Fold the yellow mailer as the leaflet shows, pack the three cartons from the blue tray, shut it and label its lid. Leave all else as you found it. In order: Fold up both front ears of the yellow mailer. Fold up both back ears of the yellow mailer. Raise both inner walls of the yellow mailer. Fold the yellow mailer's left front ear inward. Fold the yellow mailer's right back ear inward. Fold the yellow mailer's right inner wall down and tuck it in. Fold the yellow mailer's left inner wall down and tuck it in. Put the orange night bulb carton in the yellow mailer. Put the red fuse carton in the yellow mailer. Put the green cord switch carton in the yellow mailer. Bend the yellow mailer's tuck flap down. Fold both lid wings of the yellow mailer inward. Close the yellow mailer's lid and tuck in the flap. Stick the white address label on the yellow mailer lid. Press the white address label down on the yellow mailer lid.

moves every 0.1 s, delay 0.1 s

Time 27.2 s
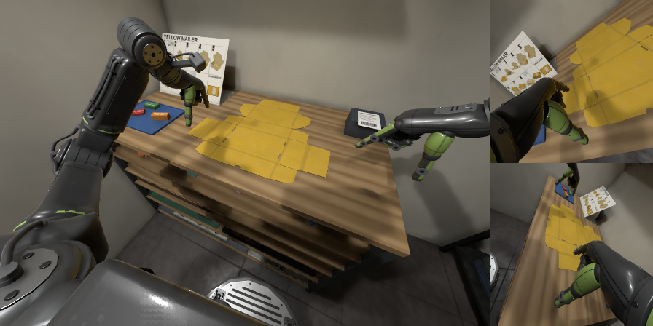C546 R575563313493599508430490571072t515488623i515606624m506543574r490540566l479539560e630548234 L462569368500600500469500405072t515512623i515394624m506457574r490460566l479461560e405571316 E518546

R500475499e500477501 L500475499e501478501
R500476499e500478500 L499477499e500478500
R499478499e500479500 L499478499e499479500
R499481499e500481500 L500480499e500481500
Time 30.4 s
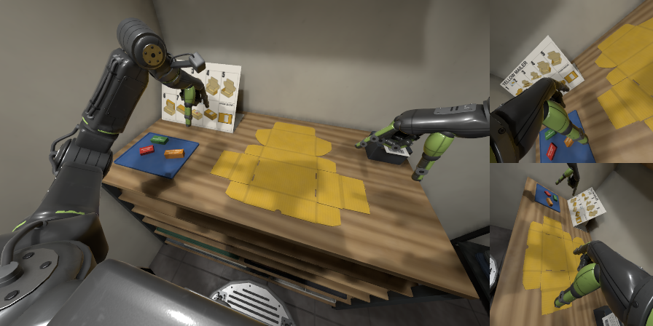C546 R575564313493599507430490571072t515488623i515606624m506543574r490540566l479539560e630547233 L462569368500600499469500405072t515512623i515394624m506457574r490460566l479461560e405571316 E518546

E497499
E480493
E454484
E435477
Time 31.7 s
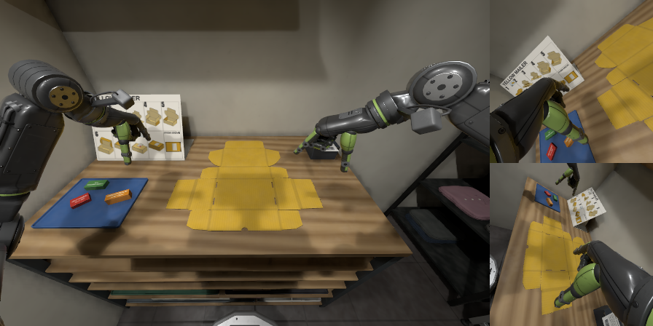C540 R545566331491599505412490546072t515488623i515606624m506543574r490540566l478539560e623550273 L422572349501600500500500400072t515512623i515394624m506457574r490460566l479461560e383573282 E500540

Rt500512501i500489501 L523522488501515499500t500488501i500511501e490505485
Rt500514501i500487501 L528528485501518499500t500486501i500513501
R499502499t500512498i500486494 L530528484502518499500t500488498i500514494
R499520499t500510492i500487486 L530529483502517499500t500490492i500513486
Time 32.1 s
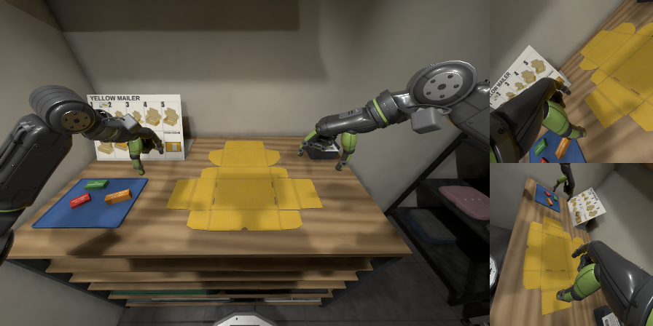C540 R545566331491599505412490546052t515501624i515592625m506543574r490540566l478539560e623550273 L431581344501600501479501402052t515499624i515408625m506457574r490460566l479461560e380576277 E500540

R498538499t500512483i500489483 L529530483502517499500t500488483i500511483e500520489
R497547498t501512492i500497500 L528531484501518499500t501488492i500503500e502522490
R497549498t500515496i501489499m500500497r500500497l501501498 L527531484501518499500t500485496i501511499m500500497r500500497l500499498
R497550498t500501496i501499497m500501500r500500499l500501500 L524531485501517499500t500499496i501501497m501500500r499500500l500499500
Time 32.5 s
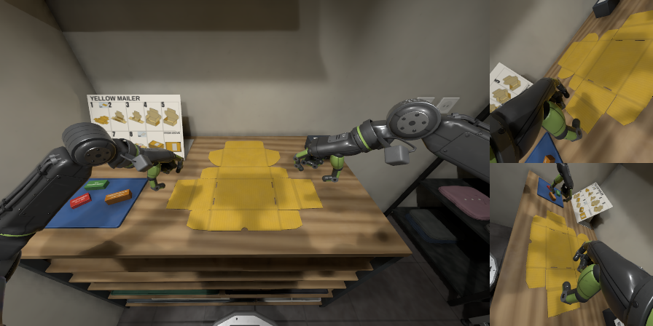C540 R544583332491599505412490546030t516516612i515580615m506543574r490540566l479539560e624554271 L444595338503600503453504412031t516484612i515420615m506457574r490460566l479461560e380584273 E500540

R497550498t500506497i501491494m500500499r500500499l500500499 L520532487502517499500t500494497i501509494m500500499r500500499l501500499
R498548499t501514496i502486494m500500497r500501498l500500498 L515532489502517498500t501486496i502514494m500500497r500500497l501500498
R499545499t500496498i500504498m500500501r500500501l500500501 L510532492501517498500t500504498i500496498m500500501r500500501l500500501
R499541499i499510499e500510499 L506530494501517499500i499490499
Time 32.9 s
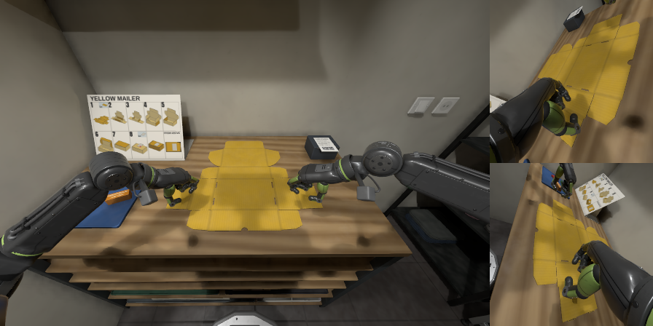C540 R543608332491599505412490546012t516527608i517566607m506544571r490541564l479539558e625563269 L453612332506600504430508429013t516473608i517434607m506457571r490460564l479461558e380592266 E500540

R500538498m500500503e499509500 L503527495502517499500r500500502l500500502
R501531498t500495499e499508500 L502522495502517499500
R501525498 L502519495502516499500
R499519499 L502515497501510499500
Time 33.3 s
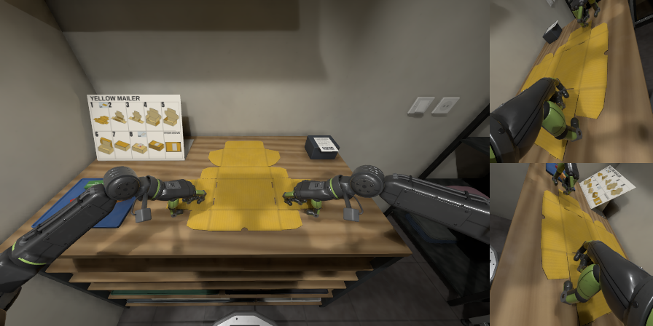C540 R543621331491599505412490546030t516516607i516578608m506544574r490540566l478539560e625566269 L454621330509599505416510447030t516484607i516422608m507457574r490460566l478461560e380595263 E500540

R498514499 L502513498500504500500
R499509499 L501510499
R500505499 L500506499
R500502499 L500502499
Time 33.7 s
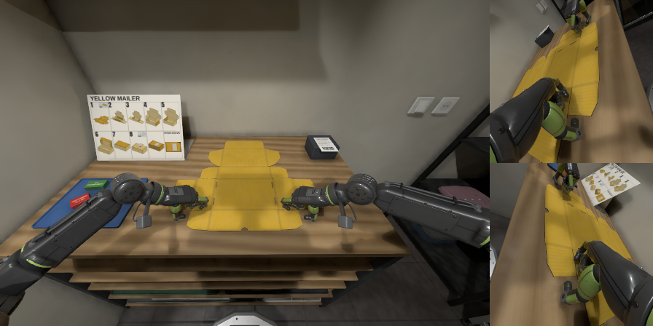C540 R543627331491599505412490546030t516516607i516578608m506544574r490540566l478539560e624569270 L455627330509599505412511453030t516484607i516422608m507457574r490460566l479461560e381597262 E500540

hold
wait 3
L500498499
hold
L500498499
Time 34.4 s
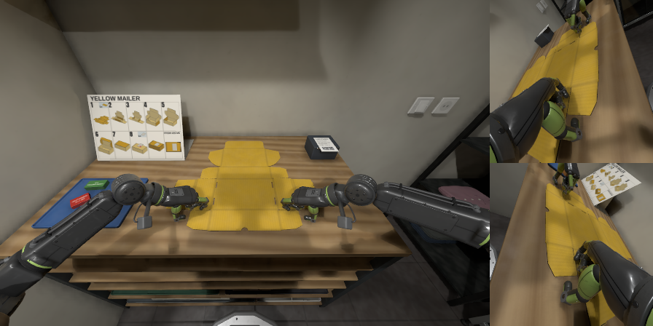C540 R543628332491599505412490546030t516516607i516578608m506544574r490540566l478539560e624569270 L455627330509599505413511453030t516484607i516422608m507457574r490460566l479461560e381597262 E500540

hold
hold
R500501499 L499500499
R500503499t499500500 L499502499
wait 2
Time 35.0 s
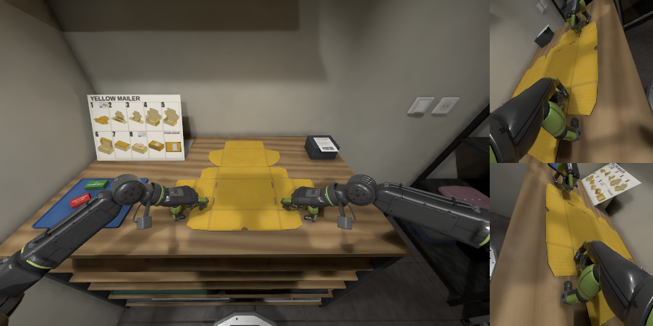C540 R543628332491599505412490546030t516516607i516578608m506544574r490540566l478539560e624569270 L455628330509599505413511453030t516484607i516422608m507457574r490460566l479461560e381597262 E500540

hold
R500503500500499501500
hold
L501500500
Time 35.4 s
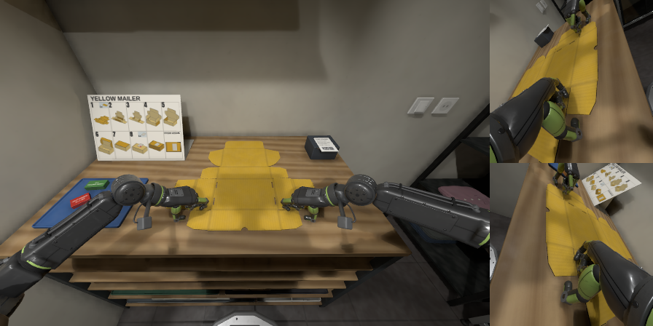C540 R543628332491599505412490546030t516516607i516578608m506544574r490540566l478539560e624569270 L455628330509599505413511453030t516484607i516422608m507457574r490460566l479461560e381597262 E500540

Rt500499500 L501501500
L500502500
hold
hold
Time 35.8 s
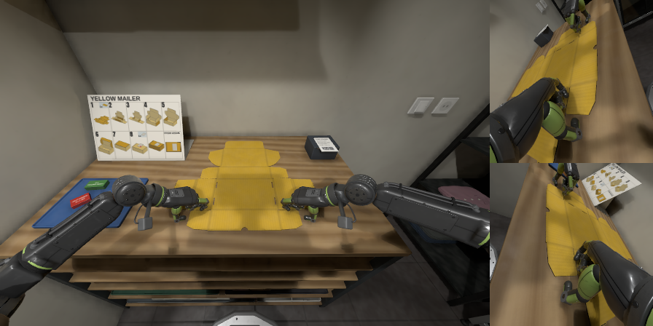C540 R543628332491599505412490546030t516516607i516578608m506544574r490540566l478539560e624569270 L455629330509599505413511453030t516484607i516422608m507457574r490460566l479461560e381597262 E500540

hold
L500501500
L500502500
Rt500499501
hold
Lt500501500
hold
R499503500 L501501500
R495502500t499499500 L504500500
R490501500 L508499500
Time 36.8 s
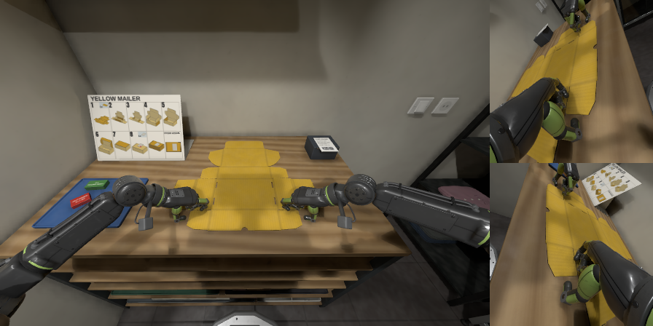C540 R543628332491599505412490546031t516515607i516578608m506544574r490540566l478539560e624569270 L455629330509599505413510453031t516485607i516422608m507457574r490460566l479461560e381598262 E500540

R487500500 L511498501
R487499500500500501500 L511497500500500499500
R490494499500500505500t501501500 L508493499500500496500
R492489499500500509500t503503500 L507488499500500492500t502497499
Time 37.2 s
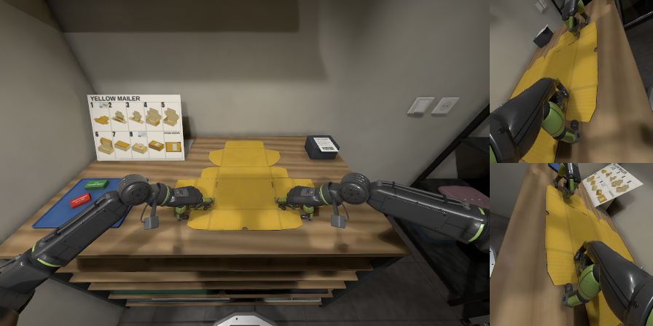C540 R539627332491599505412490546034t513512608i516578608m506544574r490540566l478539560e622569273 L458628330509599505413511453034t513488608i516422608m507457574r490460566l479461560e383599264 E500540

R493484500501501511500t505505498 L507483499500500489500t504495498
R492480499501501513500t506506497 L508481498500500487500t505494497
R489479498500500514500t507507496 L510481498500500486500t506493496
R486481498499500515500t508508496 L513482498500499485500t507492496
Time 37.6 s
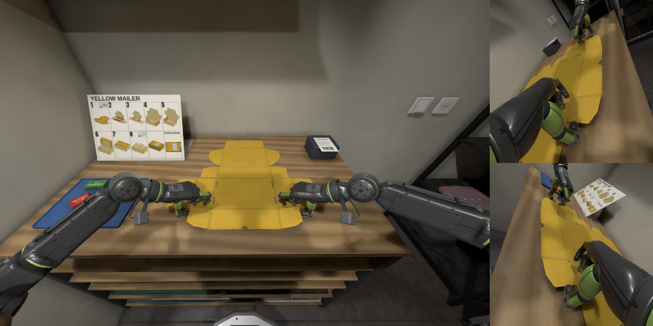C540 R538620332476597506414476546035t511511609i516578608m506544574r490540566l478539560e624569269 L460621331524597505415524453035t512489608i516422608m507457574r490460566l479461560e382598262 E500540

R482484498499500516500t508508496 L516485498500499484500
R480488499499500517500t508507497 L519489498499500483500t507495497
R478493499499501518500t507503498 L519493499499500482500
R479495499500501517500t505498500 L518495500500500483500t505502500
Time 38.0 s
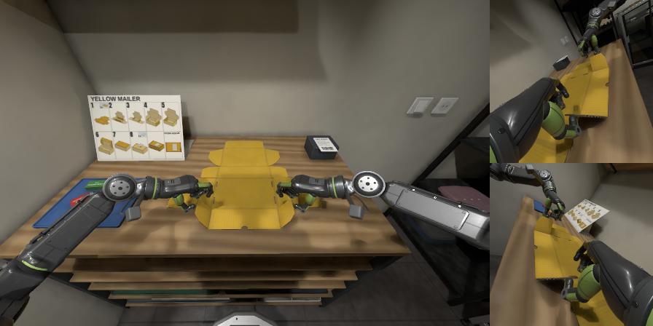C540 R532611332454589504422458545024t518522604i516578608m506544574r490540566l478539560e625571267 L466612331546589505423542453024t516478604i516422608m507457574r490460566l479461560e382600261 E500540

R479500498500501513500t502495501e495515503 L520500499500500487500t503505501
R478501499501501510500t500495501e493513507 L521501499500499491500t500505501
R478503499501500507500t499496501 L521504499500499493500t499505501
R478505499500500506500t498496501 L521505499501500494500t498504501
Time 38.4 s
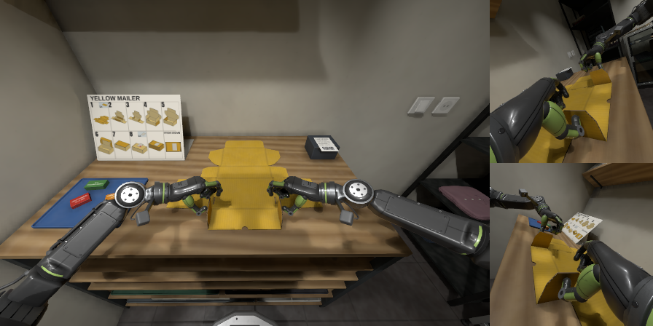C540 R521611332439579504431444546028t520518606i516578608m506544574r490540566l478539560e622579269 L476612330561579505432556452028t520482606i516422608m507457574r490460566l479461560e389609259 E500540

R480508499500501505500t497497500 L520509499501500495500t498504500
R482512499500501504500t497497500 L518512499500500496500t498503500
R485514499500500504500t497498500 L514514499500500496500t498502500
R489514499500500505500 L511514499500500496500t498501499
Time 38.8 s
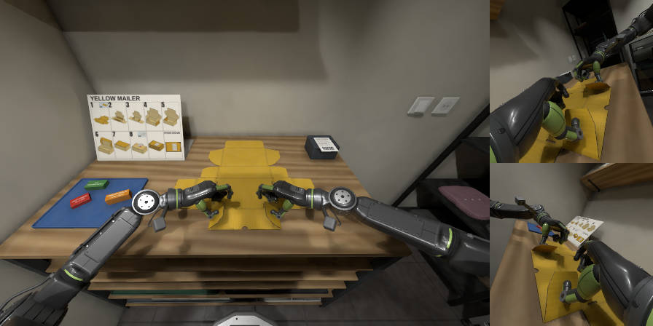C540 R513615332434575504435440546030t517515607i516578608m506544574r490540566l478539560e619584272 L484616330566575505435560453031t517485607i516422608m507457574r490460566l479461560e393613259 E500540

R492512499t498499499 L508513499500500497500
R494510499 L506510500
R496506499 L503506500
R498504499 L501503499t499500499
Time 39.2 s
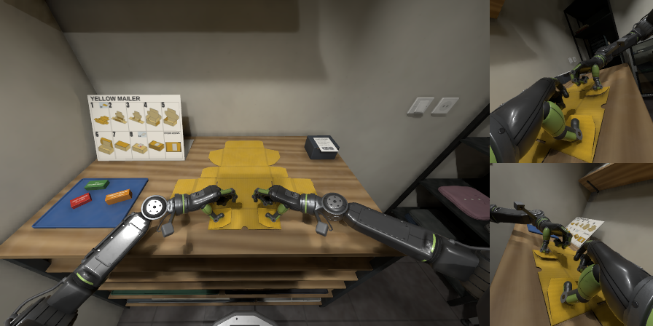C540 R510619332432573504437438546031t516515607i516578608m506544574r490540566l478539560e616591272 L487620331568573505437562453031t516485607i516422608m507457574r490460566l479461560e397617259 E500540

R502496500501500498500 L497495500500500502500
R507487500501500495500 L492485500501500506500
R514481500500500491500e512462506 L485480500501500510500
R520482499500500486500 L480483499500500513500
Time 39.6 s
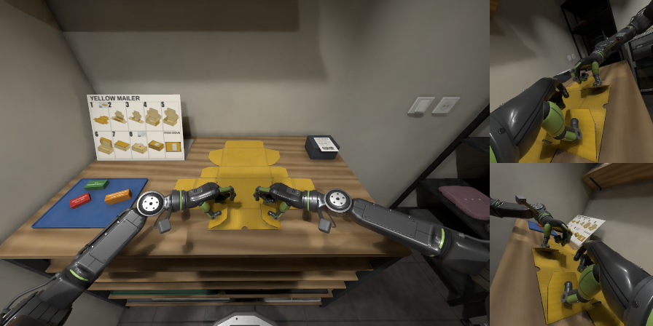C540 R514615331439579504431444546031t515515607i516578608m506544574r490540566l478539560e619581273 L483616330561579505431556453031t515485607i516422608m507457574r490460566l479461560e392612261 E500540

R523488499501500485500t501500500 L476489499500499515500t501500500
R524494502500499485500 L475494501500500515500
R524495517500498487500 L476495516501502512500
R523494533501496490500 L477494533501503510500
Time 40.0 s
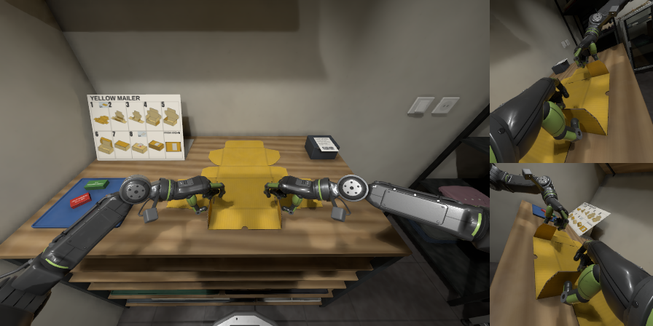C540 R524612333455589504421459545031t516515607i516578608m506544574r490540566l478539560e622569274 L473613332544589505422541453031t516485607i516422608m507457574r490460566l479461560e387604264 E500540

R522496543501495492500e487497521 L478495543501504508500
R521499547501496492500 L479498546501505508500
R518502547501496492500 L480501547501505508500
R516505546501495492500 L482503546501504508500
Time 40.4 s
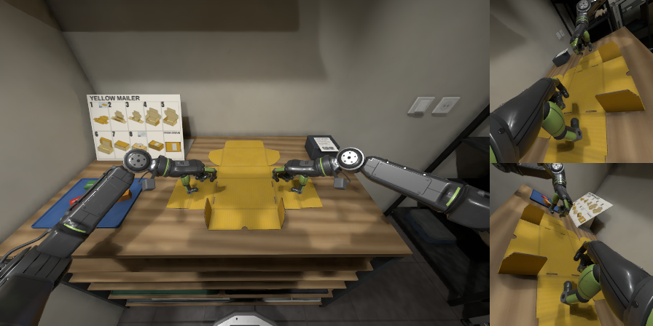C540 R535612355468595503413470539031t516515607i516578608m506544574r490540566l478539560e614568285 L462613353532595503413530460031t516485607i516422608m507457574r490460566l479461560e394598280 E500540

R515507545501495492500 L484506544501504508500
R514509543502496492500e467499531 L486510543501504508500
R511514538502496491500 L489513539502504508500
R508516534502496491500 L492516533502504508500
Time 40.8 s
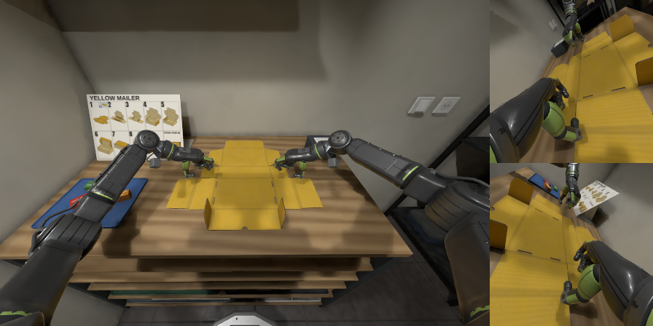C540 R541617374479598502407480532031t516515607i516578608m506544574r490540566l478539560e600569298 L456618372521598502408520467031t516485607i516422608m507457574r490460566l479461560e405590295 E500540

R505518526502496491500 L495518526501504509500
R502517518501497492500 L497517518501503508500
R500515509501498495500 L500515509502502505500
R499513502 L501513502
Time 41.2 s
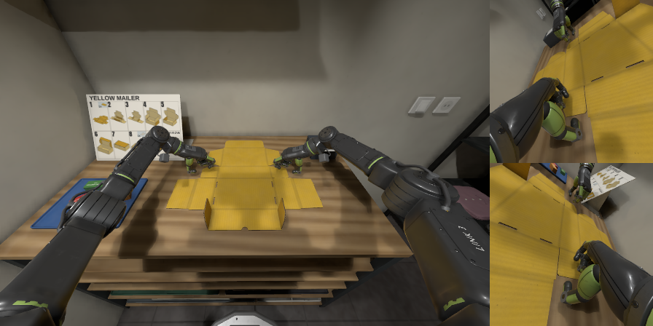C540 R542624382489599502404489527031t516515607i516578608m506544574r490540566l478539560e588570304 L454625380511599502405511472031t516485607i516422608m507457574r490460566l479461560e414585301 E500540

R499509498 L501509499
R500505498 L500506498
R500504499
R499504499 L500501499
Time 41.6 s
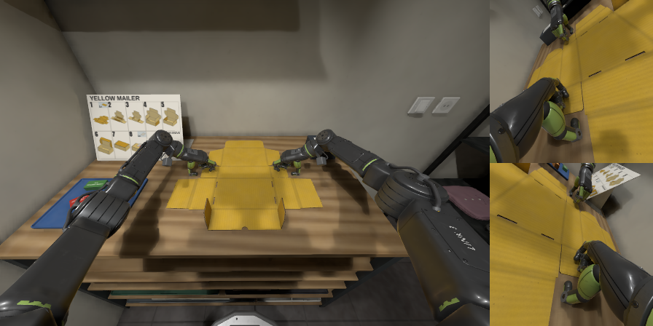C540 R542627383490599503404489527030t516516607i516578608m506544574r490540566l478539560e585572306 L454629381510599503405511472030t516484607i516422608m507457574r490460566l479461560e416586302 E500540

hold
hold
R493502500 L507499501
R488501501 L513499503
R486500500 L514499502
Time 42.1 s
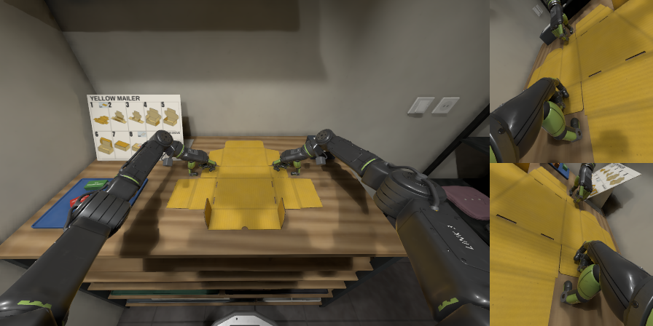C540 R540627384490599503404490526030t516516607i516578608m506544574r490540566l478539560e583572307 L456629382510599503405511472030t516484607i516422608m507457574r490460566l479461560e418586303 E500540

R488499499500500501500 L511497500
R490494498500500505500 L508492499500500496500
R491488498500500509500 L507487499500500491500t500498499
R492483498500500511500t501504499 L507482498500500489500
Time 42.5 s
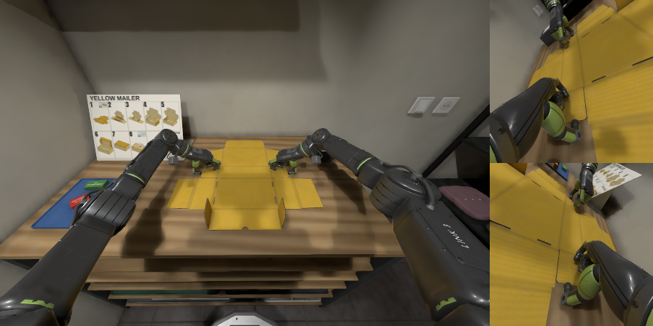C540 R538626384488599503404488527034t515512608i516578608m506544574r490540566l478539560e583572306 L459628382512599503405512472034t515488608i516422608m507457574r490460566l479461560e419585303 E500540

R491480498500500512500t501505498 L508480498500500488500t501495498
R488479498500500514500t502506497 L511479498501500487500t502494498
R485480498500500515500t502507497 L513480498501500485500t502494497
R482483498500500516500t502507497e497505501 L516483499500500484500t503493497
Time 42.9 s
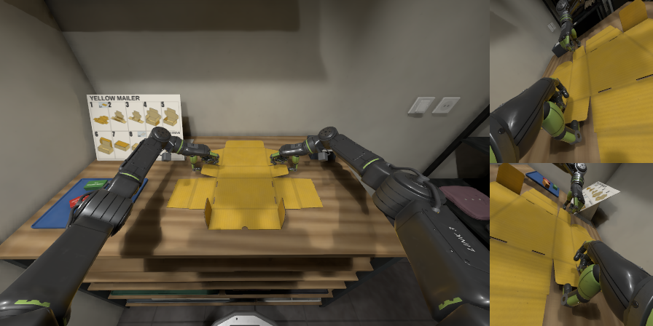C540 R537619384472596503408472527034t514512608i516578608m506544574r490540566l478539560e585573306 L460620382528596504408528472034t514488608i516422608m507457574r490460566l479461560e418585303 E500540

R479486499500500517500t503506498e495507501 L518487499499500483500
R477491499499500517500t502504498 L519492499499501483500
R477495499499500516500t502501499 L518495500500501484500t502501500
R477501499500500513500t501498500 L520500499500500487500t502503501
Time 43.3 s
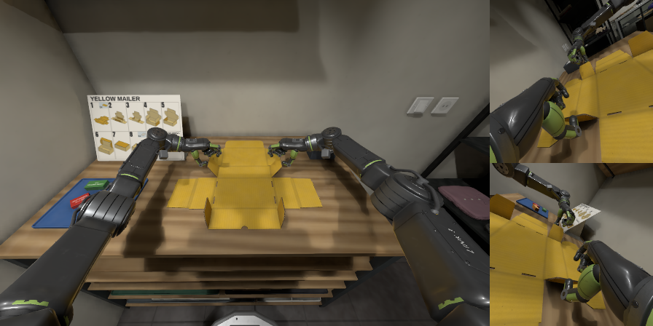C540 R528610384448586502418450527026t517520605i516578608m506544574r490540566l478539560e582577306 L468611383552585503418550472026t516480605i516422608m507457574r490460566l479461560e421587304 E500540

R479500499501500510500t500498501 L521500498500499490500t501503501
R479502497500500507500t500497501 L522502497500500493500t500503501
R478504497500500506500t499497501e484513501 L522504498501500495500
R479507498501500505500t499497501e482514501 L520508499501500496500t499502500
